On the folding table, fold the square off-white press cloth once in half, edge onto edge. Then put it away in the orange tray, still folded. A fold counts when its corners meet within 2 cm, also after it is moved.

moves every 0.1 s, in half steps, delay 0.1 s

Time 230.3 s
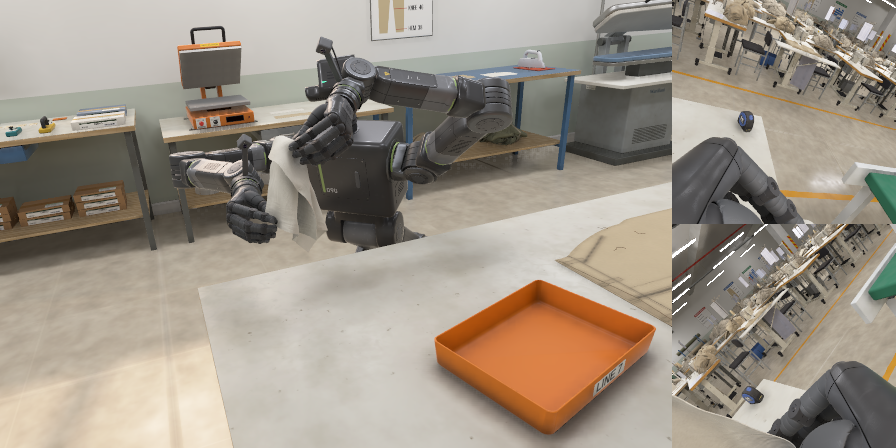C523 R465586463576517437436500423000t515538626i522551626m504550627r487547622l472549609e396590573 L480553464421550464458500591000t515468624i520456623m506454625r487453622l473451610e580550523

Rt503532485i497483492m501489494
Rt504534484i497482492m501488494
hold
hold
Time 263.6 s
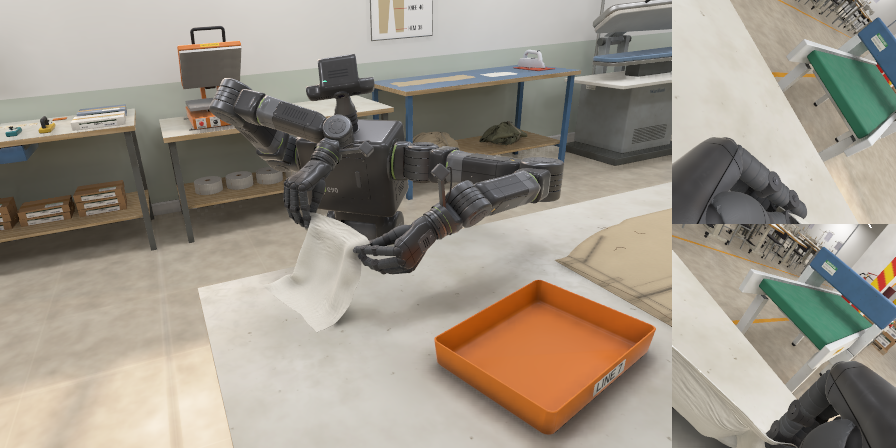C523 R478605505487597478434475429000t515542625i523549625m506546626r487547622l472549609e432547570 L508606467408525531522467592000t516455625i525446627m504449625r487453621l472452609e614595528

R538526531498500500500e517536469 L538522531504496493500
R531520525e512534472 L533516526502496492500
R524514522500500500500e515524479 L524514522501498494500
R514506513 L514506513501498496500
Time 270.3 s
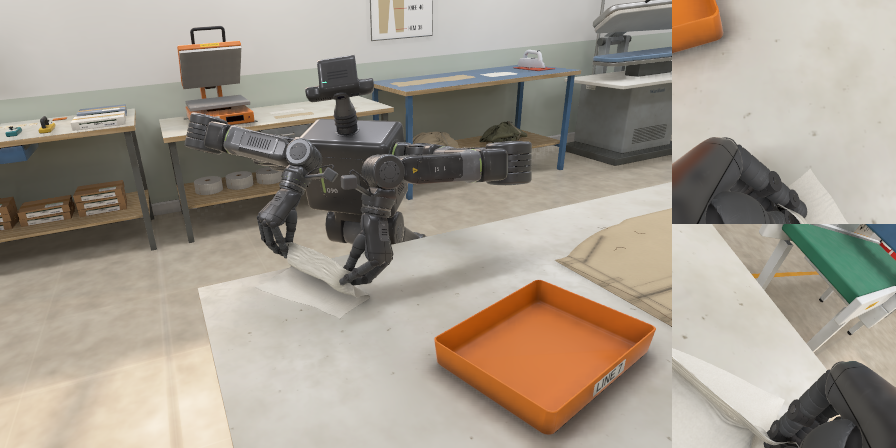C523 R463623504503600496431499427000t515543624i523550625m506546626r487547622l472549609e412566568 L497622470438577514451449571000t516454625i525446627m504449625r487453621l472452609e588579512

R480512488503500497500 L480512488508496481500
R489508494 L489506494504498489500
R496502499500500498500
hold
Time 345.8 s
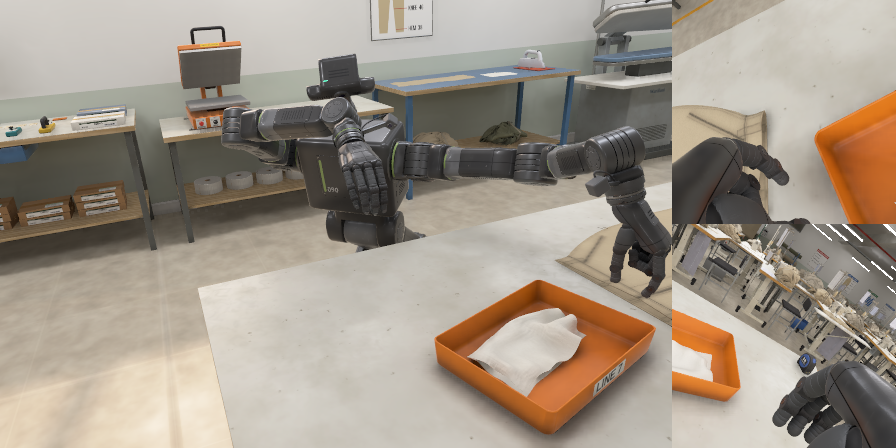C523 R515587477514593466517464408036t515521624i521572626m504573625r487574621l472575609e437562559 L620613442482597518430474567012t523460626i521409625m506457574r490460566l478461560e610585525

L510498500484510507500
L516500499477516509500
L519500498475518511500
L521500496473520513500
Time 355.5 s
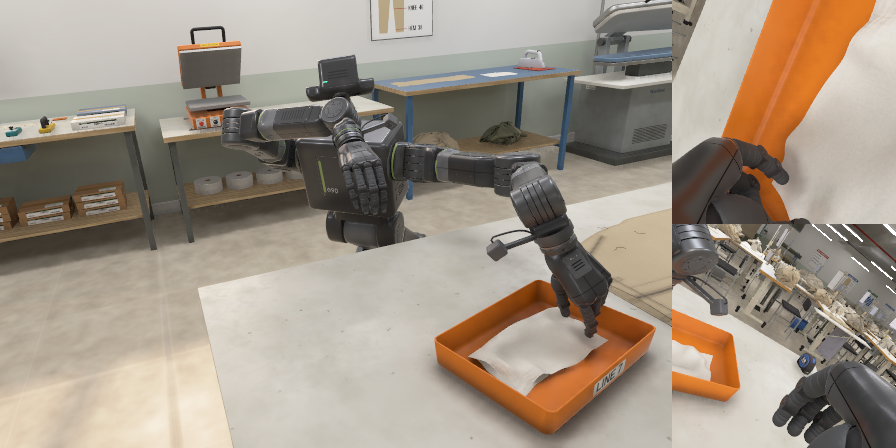C523 R515587477514593466516464408036t515521624i521572626m504573625r487574621l472575609e437562559 L597627437523588542457471586012t523460626i521409625m506457574r490460566l478461560e595587514

L499514504
L499504504
L501502504i501499500
Li502499500
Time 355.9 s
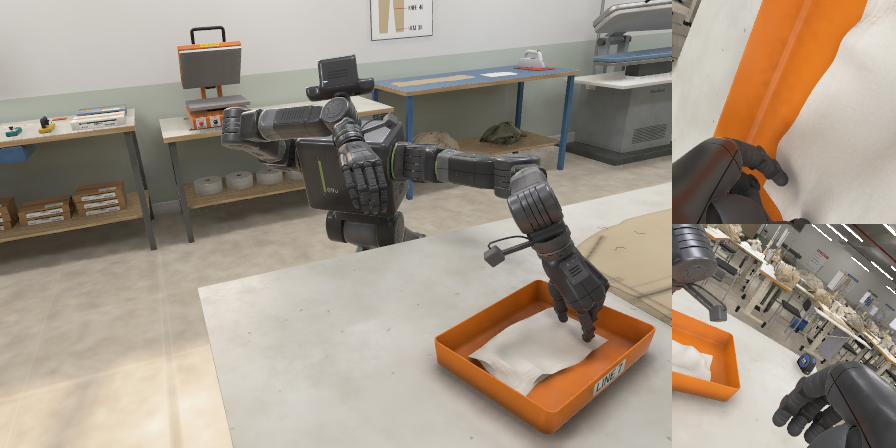C523 R515587477514593466517464408036t515521624i521572626m504573625r487574621l472575609e437562559 L596630436523588541458471586011t523460626i520410625m506457574r490460566l478461560e595588514

Li503499500
L499502504i504499500
Li504498501
hold
L499500504i502497501
L499488504i502497500
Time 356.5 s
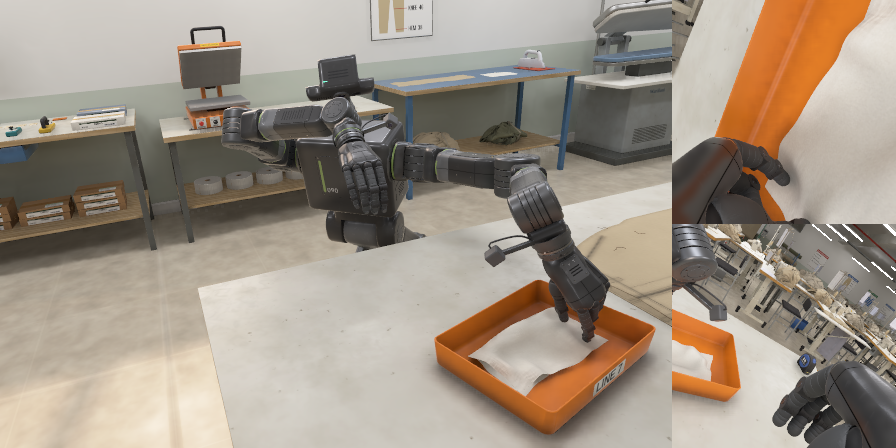C523 R515587477514593466517464408036t515521624i521572626m504573625r487574621l472575609e437562559 L597629436523588541457472586011t523460626i522410626m506457574r490460566l478461560e595588514

L496476501i501496499e487484495
L481474494i499497498
L468480485i498501499
L460492479i498502500
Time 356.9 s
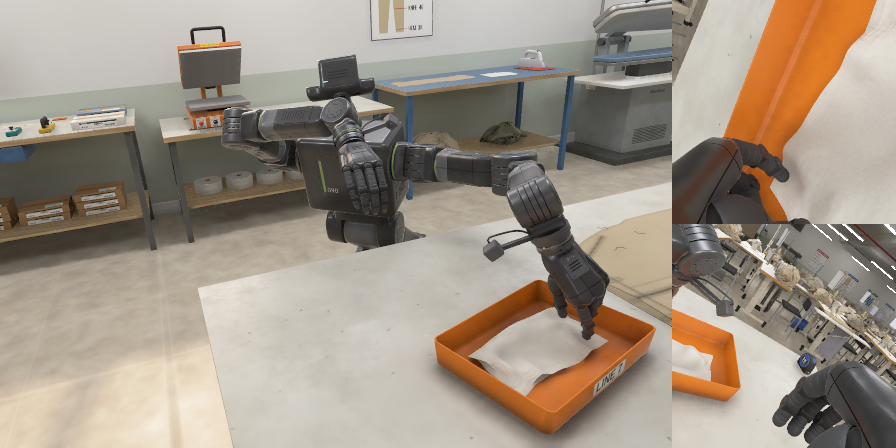C523 R515587477514593466517464408036t515521624i521572626m504573625r487574621l472575609e437562559 L594626435523588541457471586013t523460626i522406625m506457574r490460566l478461560e593585513

L461502479i499502501
L474516488
L490524498i500501500
L500518502
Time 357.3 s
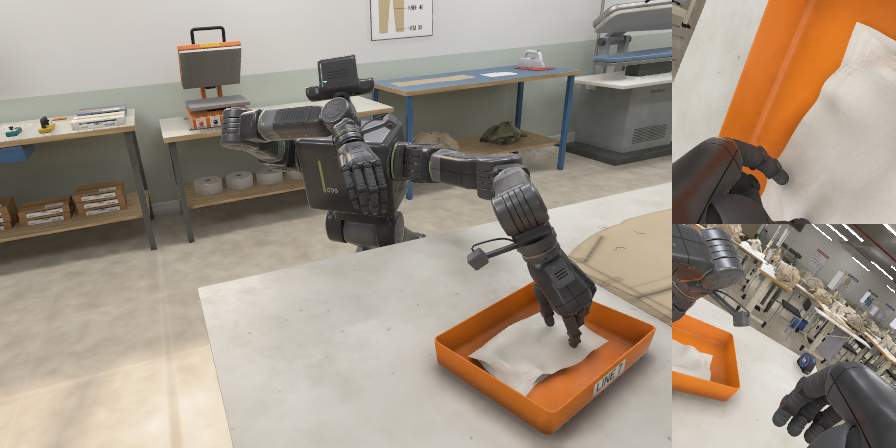C523 R515587477514593466516464408036t515521624i521572626m504573625r487574621l472575609e437562559 L588628431523588542457470585012t523460626i521409626m506457574r490460566l478461560e584586509

L501508504
hold
Li501499500
Li502499500
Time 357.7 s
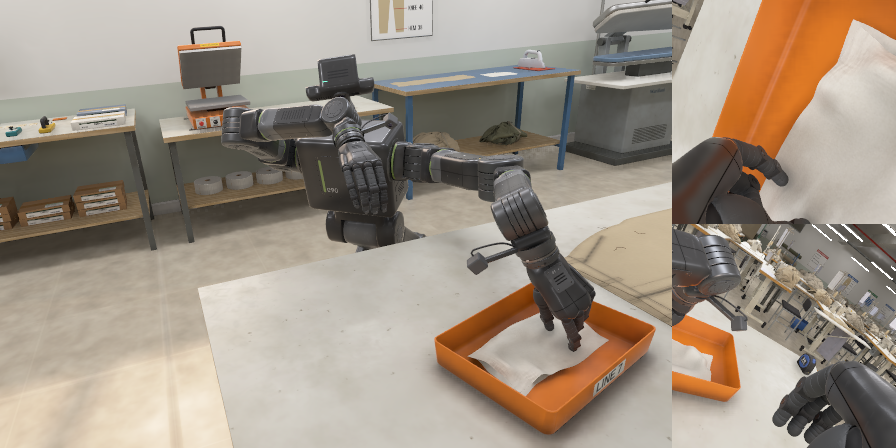C523 R515587477514593466517464408036t515521624i521572626m504573625r487574621l472575609e437562559 L588630431523588541458471586011t523460626i520410625m506457574r490460566l478461560e585587509

Li503498500
hold
Li503497501
L499502504
L499494504
L501486506i502496499
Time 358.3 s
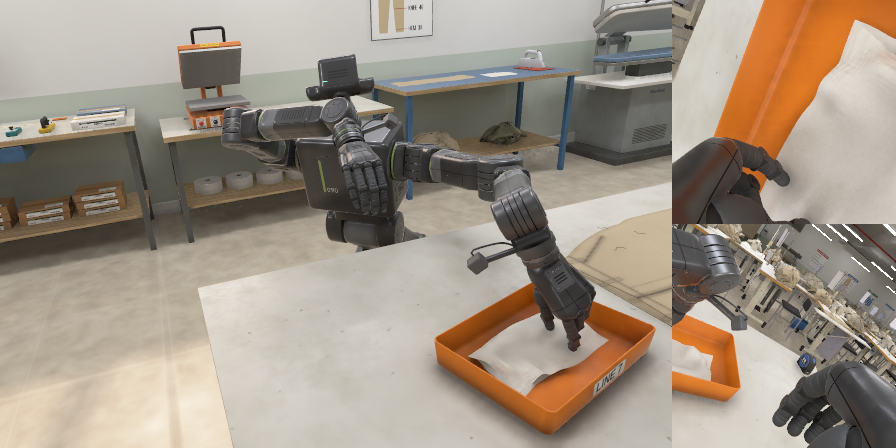C523 R515587477514593466517464408036t515521624i521572626m504573625r487574621l472575609e437562559 L588629431523588541457472586011t523460626i521410626m506457574r490460566l478461560e584587509

L503470507i500497499
L507460508i498501499
L511468504495504495500i498502500
L518486500490506490500i499502500
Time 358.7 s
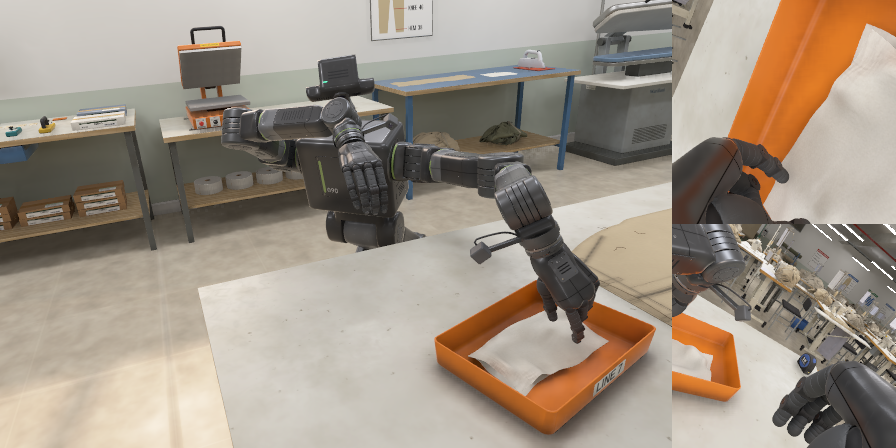C523 R515587477514593466517464408036t515521624i521572626m504573625r487574621l472575609e437562559 L589624431523588541458471586012t523460626i522408625m506457574r490460566l478461560e584585509

L528496494486508487500
L528496492486510487500
L526496493486508487500
L522496494488508487500
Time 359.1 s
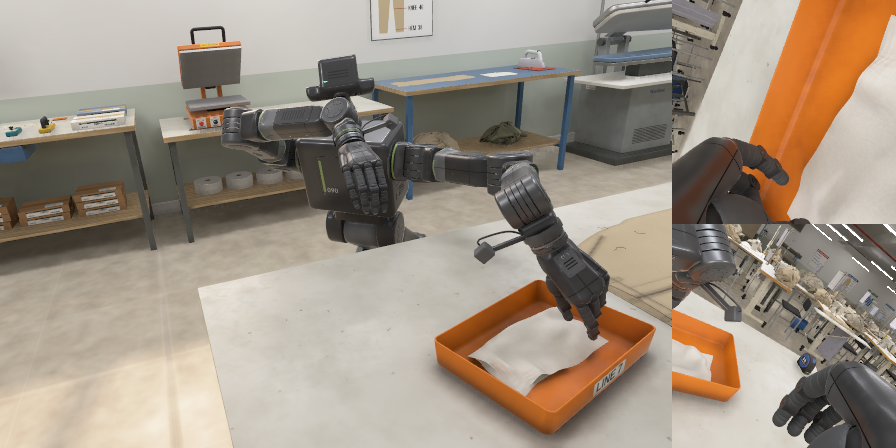C523 R515587477514593466517464408036t515521624i521572626m504573625r487574621l472575609e437562559 L595623429534589531461483591012t523460626i521409625m506457574r490460566l478461560e590585511

L517496496492506490500
L513498499493504492500
hold
L502498502
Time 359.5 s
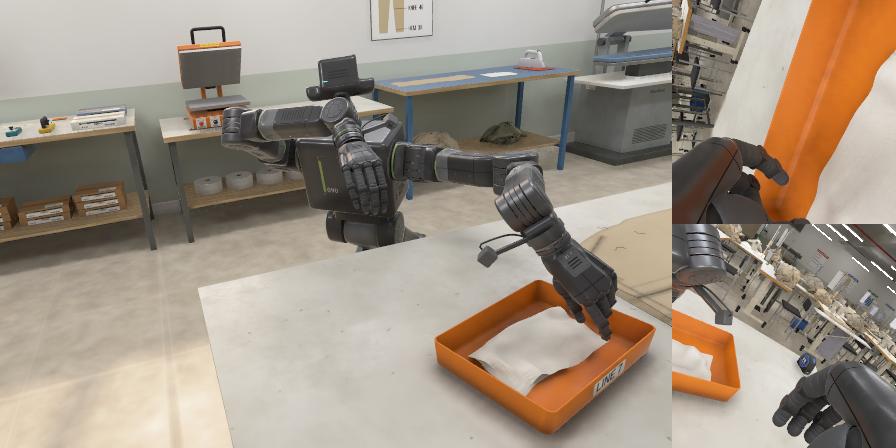C523 R515587477514593466517464408036t515521624i521572626m504573625r487574621l472575609e437562559 L599624427541588525464491593012t523460626i521409625m506457574r490460566l478461560e594586513

L500496502e496492501
Le496492501
hold
Lt500495498i497512503
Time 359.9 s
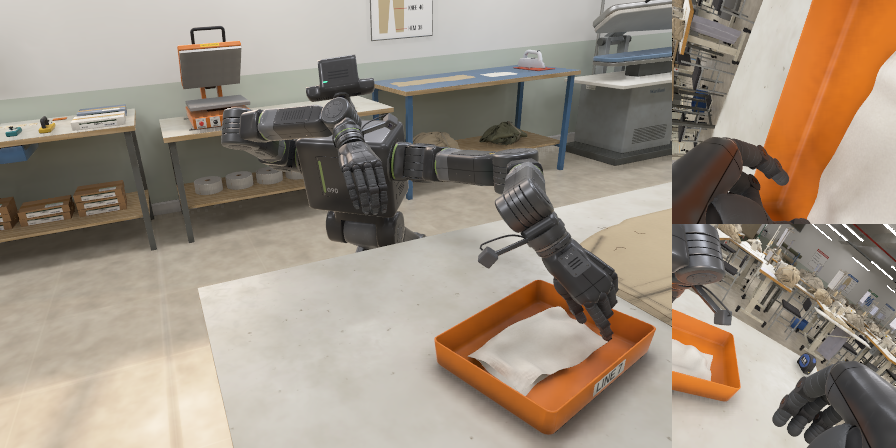C523 R515587477514593466517464408036t515521624i521572626m504573625r487574621l472575609e437562559 L599623427541588525464491593012t523460626i521409625m506457574r490460566l478461560e594585514

Lt499488487i496537501
Lt498490470i497536500
Lt499502459
Lt499507468
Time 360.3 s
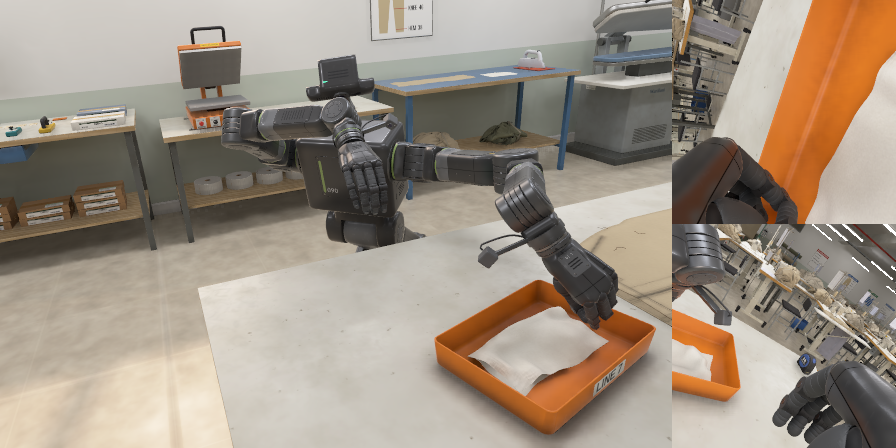C523 R515587477514593466517464408036t515521624i521572626m504573625r487574621l472575609e437562559 L599624427541588525464491593000t521451601i517442627m506457574r490460566l478461560e594585513

Lt500504482i500504499
Lt500502494i500504499
Li500504499
Lt500501498
L501498504
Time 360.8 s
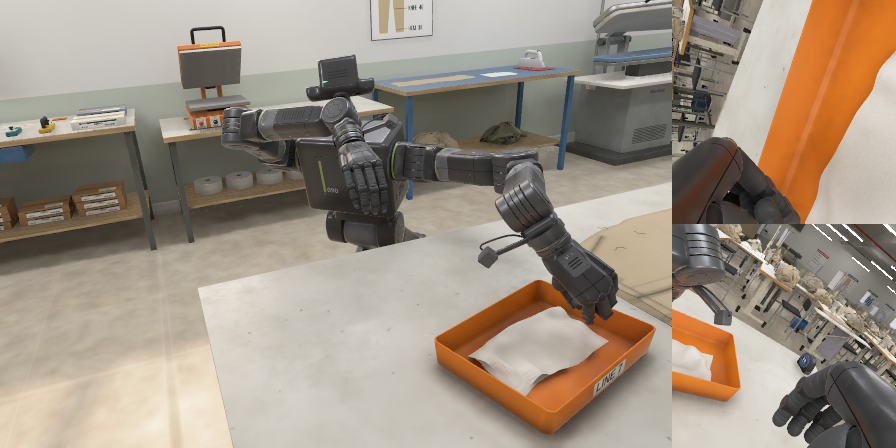C523 R515587477514593466517464408036t515521624i521572626m504573625r487574621l472575609e437562559 L599624427541588525464491593000t521455581i517451625m506457574r490460566l478461560e594585513

L519504508
L536510514
L542520515
L530526513
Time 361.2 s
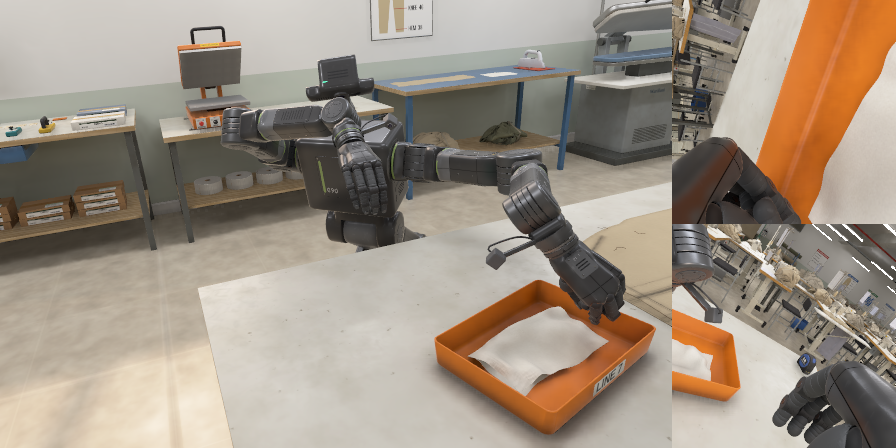C523 R515587477514593466517464408036t515521624i521572626m504573625r487574621l472575609e437562559 L604625429541588525464491593000t521456580i517452625m506457574r490460566l478461560e597586515

L515526507
L505524505
L501518504
L499512504
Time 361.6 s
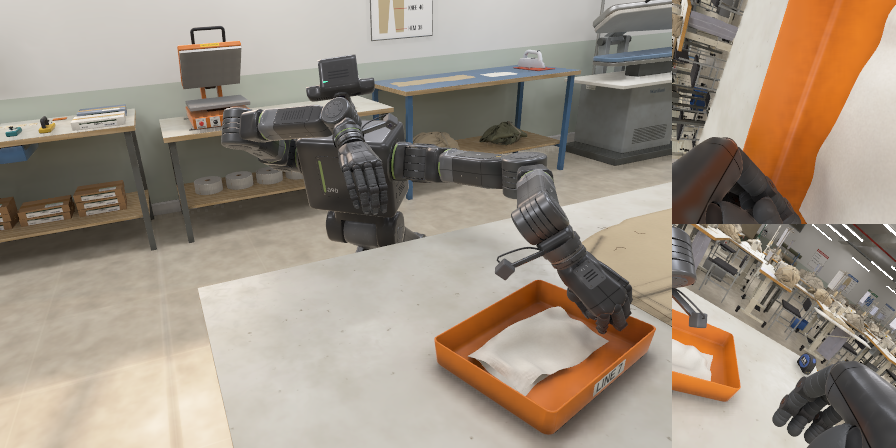C523 R515587477514593466517464408036t515521624i521572626m504573625r487574621l472575609e437562559 L607631430541588525463491593000t521456580i517452625m506457574r490460566l478461560e600589517

L500506502
L500504502
hold
hold
L497500503
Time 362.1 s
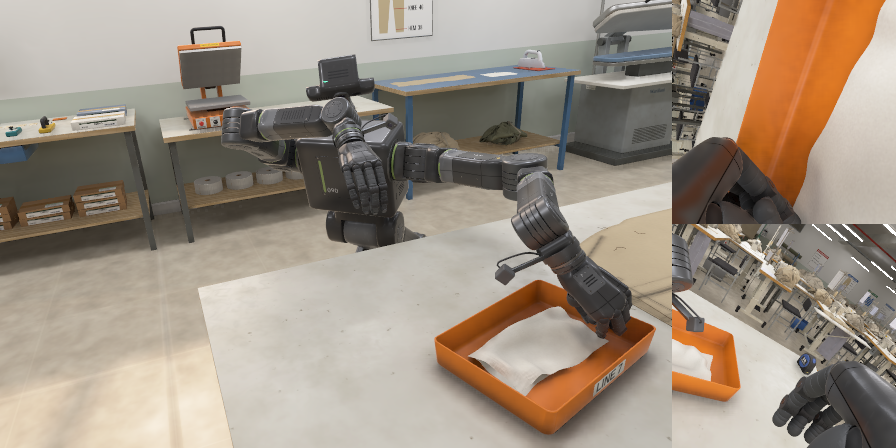C523 R515587477514593466517464408036t515521624i521572626m504573625r487574621l472575609e437562559 L607633429541588525464491593000t521456580i517452625m506457574r490460566l478461560e600589517

L497502505
L494502507
L492502509i500501500
L490502510
L487502514
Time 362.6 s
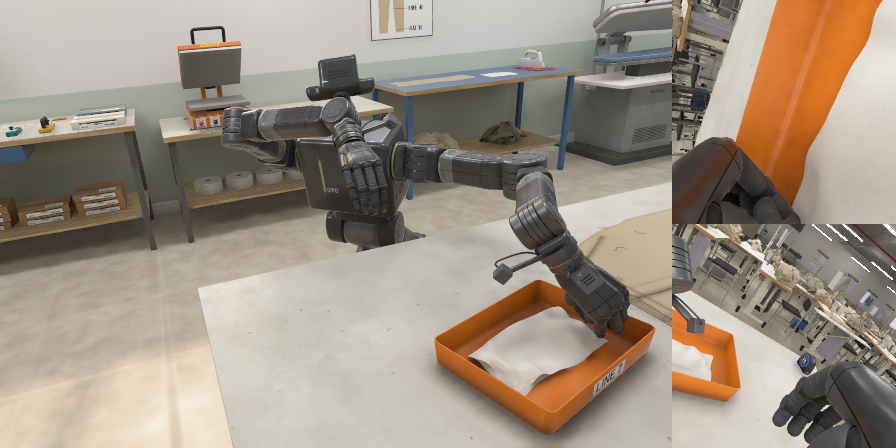C523 R515587477514593466517464408036t515521624i521572626m504573625r487574621l472575609e437562559 L606633430541588524464491593000t521456580i517451625m506457574r490460566l478461560e601590517

L486502515i500501500
L488502516
L489502514
L489502512
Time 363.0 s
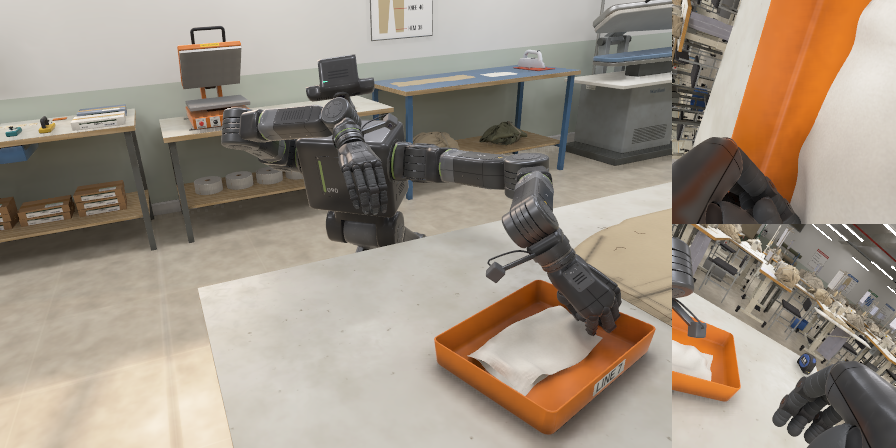C523 R515587477514593466517464408036t515521624i521572626m504573625r487574621l472575609e437562559 L604633432541588524464492593000t521456580i517452625m506457574r490460566l478461560e602590518

L492502510
L494502509
hold
hold
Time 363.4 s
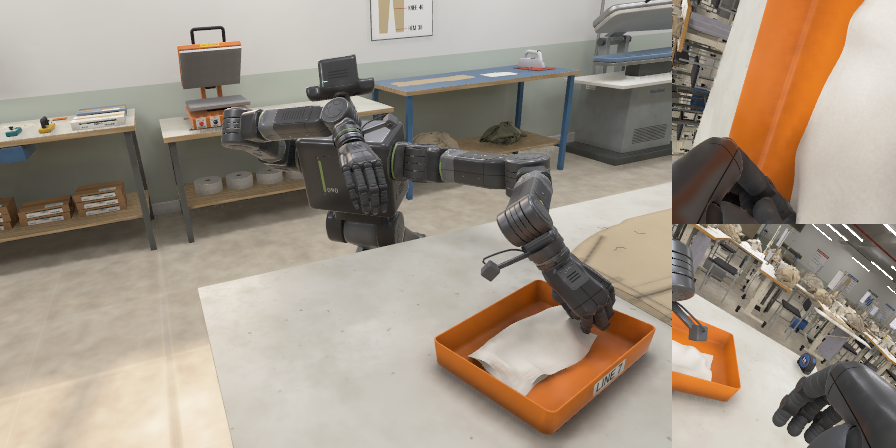C523 R515587477514593466517464408036t515521624i521572626m504573625r487574621l472575609e437562559 L602633433541588524464491593000t521456580i517452625m506457574r490460566l478461560e603590518

hold
L499494504
L499484504
L500466502
L500456500
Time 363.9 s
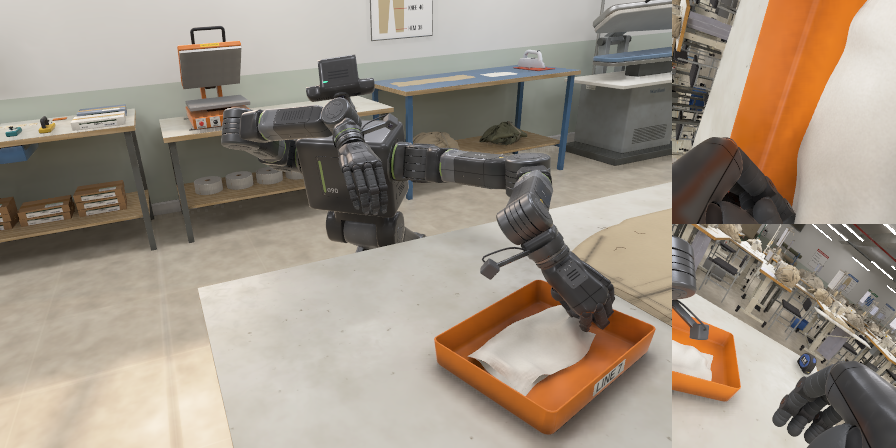C523 R515588477514593466517464408036t515521624i521572626m504573625r487574621l472575609e437562559 L602632433541588525464491593000t521456580i517453624m506457574r490460566l478461560e603590518

L500464500497492503500i500499500
L500478500496484509500
L500486498495478513500
L500484498493476513500
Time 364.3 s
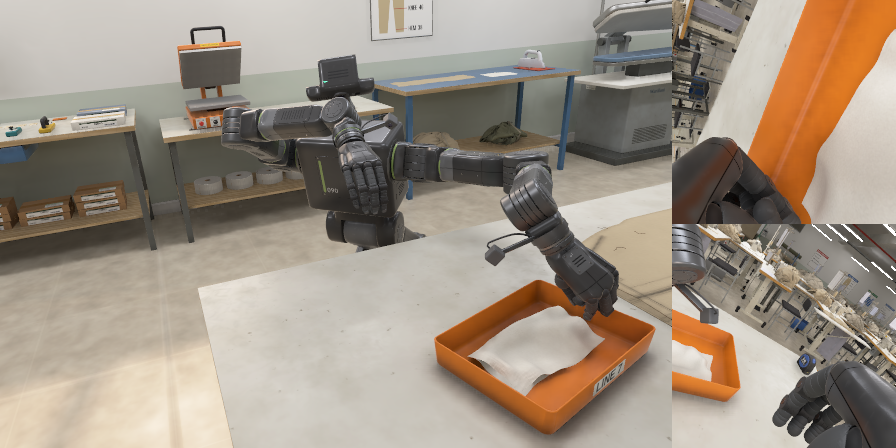C523 R515587477514593466517464408036t515521624i521572626m504573625r487574621l472575609e437562559 L602626433533591526455491589000t521456580i517452624m506457574r490460566l478461560e600587517

L500482498493472515500
L500482500493472515500
L502482500493472515500e480488488
L502484498495474515500e478486489
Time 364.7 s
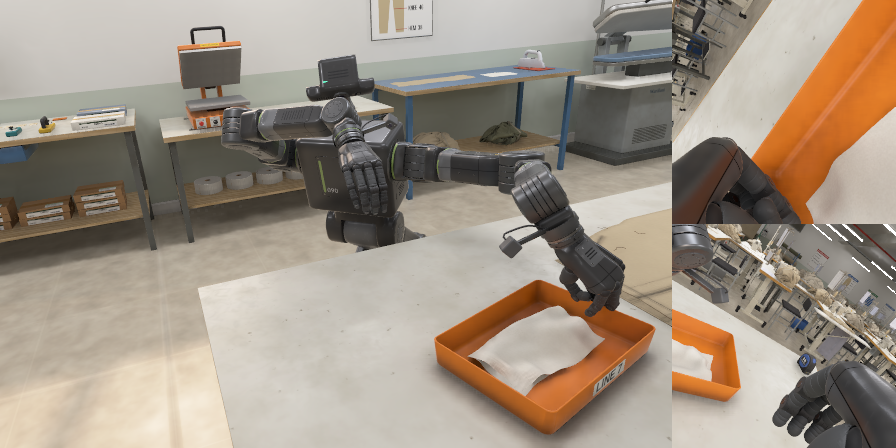C523 R515587477514593466517464408036t515521624i521572626m504573625r487574621l472575609e437562559 L602623432520594527441490580000t521456580i517452624m506457574r490460566l478461560e598586515

L500484500495478513500
L500488500496482509500
L500490502496486507500
L500492502497490505500
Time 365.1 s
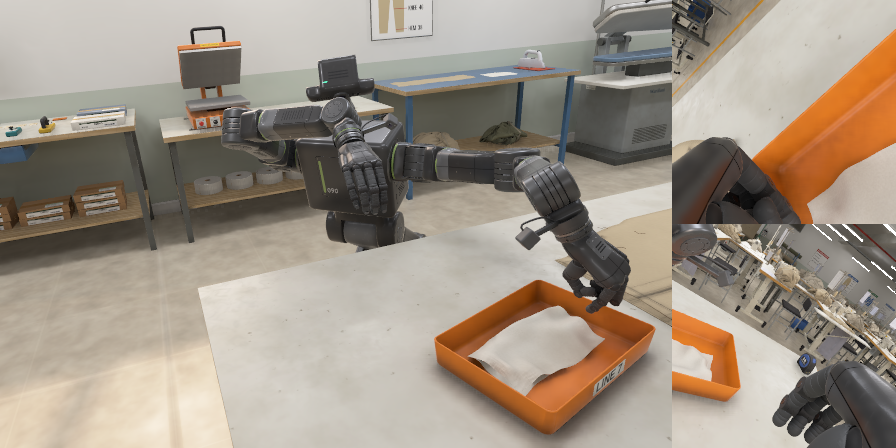C523 R515587477514593466517464408036t515521624i521572626m504573625r487574621l472575609e437562559 L602621431507596526431487571000t521456580i517452624m506457574r490460566l478461560e595584514

L499494504497494503500
hold
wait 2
Lt501490506i501494501
hold
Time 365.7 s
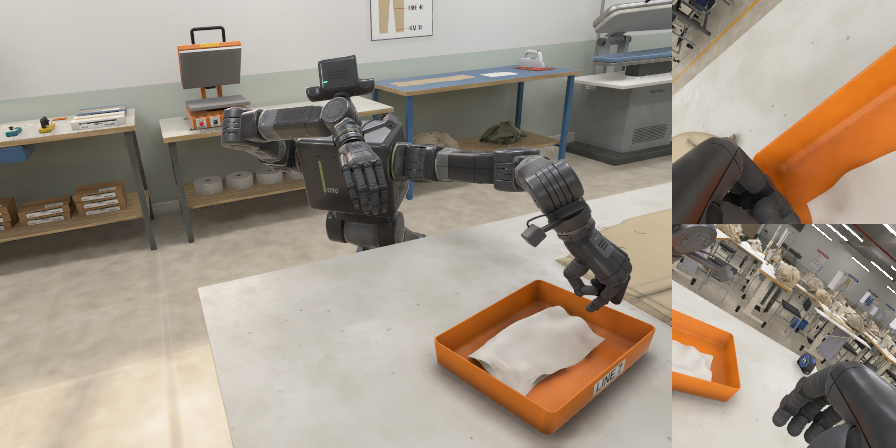C523 R515587477514593466517464408036t515521624i521572626m504573625r487574621l472575609e437562559 L602621431504597525428486568000t521456580i517452624m506457574r490460566l478461560e594584514

Lt501491506i501494501
Lt499501511i502494501
Lt499504512i502494501
Lt498505512i502494500
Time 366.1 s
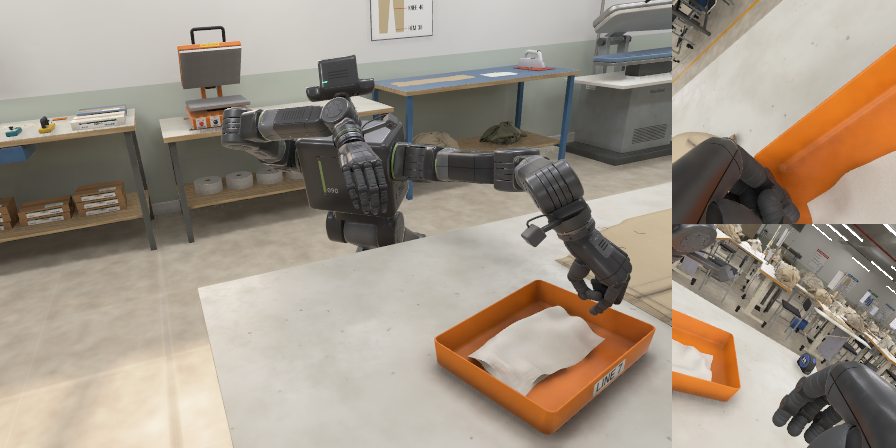C523 R515587477514593466517464408036t515521624i521572626m504573625r487574621l472575609e437562559 L602621431504597525428486568000t522446589i519444626m506457574r490460566l478461560e594584514

Lt498506511i501494500
Lt498506511i501494500
Lt498507510i500494500
Lt498508510
